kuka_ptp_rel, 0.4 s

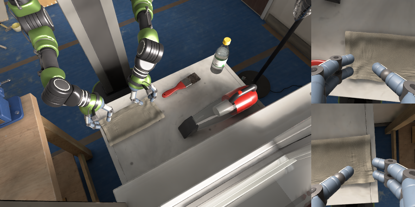R joints 2 -6 98 41 -84 80, 479 -165 896, 24 0 -97, 2 -100 1, 30, tips 0 -24 146, 12 23 147, -12 23 147. L joints -19 -4 96 35 -69 99, 474 38 896, 24 2 -97, 2 -100 -1, 29, tips 0 23 145, 12 -23 147, -12 -23 146. Torso joints 771. Camera 866 -78 1633, -43 18 -89, 46 89 -5

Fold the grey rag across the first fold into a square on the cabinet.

R: PTP_REL {A1 -0.06, A2 0.05, A3 -0.01, A4 -0.15, A5 -0.13, A6 0.15}
R: GRIP(29.5)
